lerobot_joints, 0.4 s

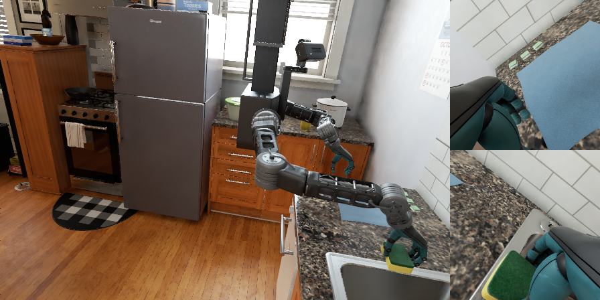R joints 13 83 -11 81 90 -60 -12, 510 -625 985, -9 0 -100, 99 5 -9, 49, tips 16 11 125, 21 75 126, 4 74 126, -13 71 122. L joints 75 13 -84 114 40 -102 92, 432 -71 987, 0 1 -100, -100 2 0, 45, tips 15 -17 124, 21 -77 125, 4 -77 125, -12 -78 122. Torso joints 346. Base. Camera 54 -1400 1597, -14 91 -40, 98 18 7
{"right_j1.pos": 12.8, "right_j2.pos": 83.5, "right_j3.pos": -10.8, "right_j4.pos": 81.3, "right_j5.pos": 90.1, "right_j6.pos": -59.7, "right_j7.pos": -12.1, "right_grip.pos": 51, "right_thumb_x.pos": 16.1, "right_thumb_y.pos": 10.7, "right_thumb_z.pos": 124.8, "right_index_x.pos": 20.8, "right_index_y.pos": 75.1, "right_index_z.pos": 125.9, "right_middle_x.pos": 3.8, "right_middle_y.pos": 74.2, "right_middle_z.pos": 125.6, "right_ring_x.pos": -12.9, "right_ring_y.pos": 70.7, "right_ring_z.pos": 122.4, "left_j1.pos": 75.4, "left_j2.pos": 13.4, "left_j3.pos": -84.2, "left_j4.pos": 114.0, "left_j5.pos": 40.5, "left_j6.pos": -101.6, "left_j7.pos": 91.5, "left_grip.pos": 47, "left_thumb_x.pos": 15.3, "left_thumb_y.pos": -16.8, "left_thumb_z.pos": 124.2, "left_index_x.pos": 20.9, "left_index_y.pos": -76.8, "left_index_z.pos": 125.3, "left_middle_x.pos": 4.1, "left_middle_y.pos": -77.4, "left_middle_z.pos": 125.2, "left_ring_x.pos": -12.4, "left_ring_y.pos": -77.8, "left_ring_z.pos": 121.7, "t1.pos": 346.1, "forward.pos": 0.0, "left.pos": 0.0, "turn_left.pos": 0.0}

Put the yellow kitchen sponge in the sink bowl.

{"right_j1.pos": 15.5, "right_j2.pos": 80.8, "right_j3.pos": -12.7, "right_j4.pos": 72.7, "right_j5.pos": 81.5, "right_j6.pos": -58.2, "right_j7.pos": -1.2, "right_grip.pos": 35, "right_thumb_x.pos": 14.8, "right_thumb_y.pos": 18.0, "right_thumb_z.pos": 124.8, "right_index_x.pos": 20.8, "right_index_y.pos": 72.8, "right_index_z.pos": 125.7, "right_middle_x.pos": 3.8, "right_middle_y.pos": 72.7, "right_middle_z.pos": 125.3, "right_ring_x.pos": -12.7, "right_ring_y.pos": 68.8, "right_ring_z.pos": 121.2, "left_j1.pos": 75.3, "left_j2.pos": 13.4, "left_j3.pos": -84.2, "left_j4.pos": 114.0, "left_j5.pos": 40.5, "left_j6.pos": -101.6, "left_j7.pos": 91.5, "left_grip.pos": 47, "left_thumb_x.pos": 15.4, "left_thumb_y.pos": -16.5, "left_thumb_z.pos": 124.3, "left_index_x.pos": 20.9, "left_index_y.pos": -76.8, "left_index_z.pos": 125.3, "left_middle_x.pos": 4.1, "left_middle_y.pos": -76.5, "left_middle_z.pos": 125.4, "left_ring_x.pos": -12.4, "left_ring_y.pos": -78.0, "left_ring_z.pos": 121.7, "t1.pos": 345.9, "forward.pos": -0.2, "left.pos": 0.0, "turn_left.pos": 0.0}
